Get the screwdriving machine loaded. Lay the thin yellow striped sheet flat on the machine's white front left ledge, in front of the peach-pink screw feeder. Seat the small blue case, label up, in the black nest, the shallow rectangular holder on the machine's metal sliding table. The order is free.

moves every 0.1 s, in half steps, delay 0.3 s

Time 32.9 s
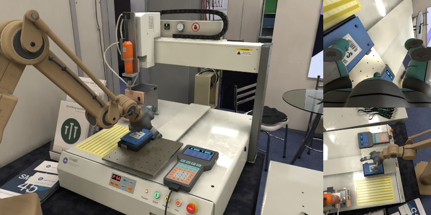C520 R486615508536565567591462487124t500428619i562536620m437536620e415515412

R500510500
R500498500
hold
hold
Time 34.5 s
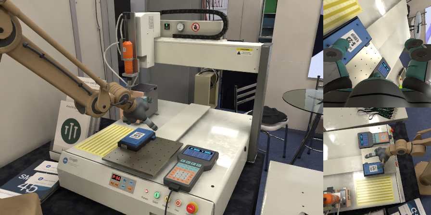C520 R480598496536565566592462487124t500428620i562536620m437536620e403504396

R498494494
hold
hold
hold
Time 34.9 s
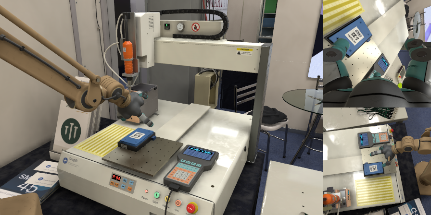C520 R477593492536565567592462487124t500428619i562536620m437536620e399502391

hold
hold
hold
hold
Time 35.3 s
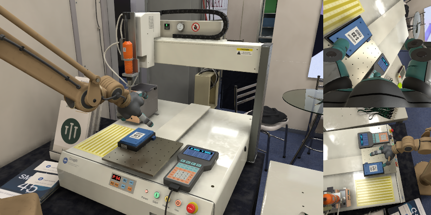C520 R477593492536565567592462487124t500428619i562536620m437536620e398502391

hold
hold
hold
hold
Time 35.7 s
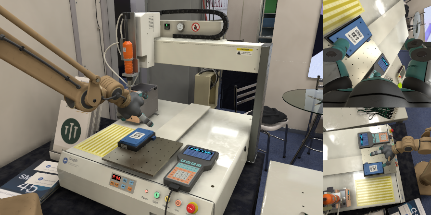C520 R477593492536565567592462487124t500428619i562536620m437536620e398502391

done
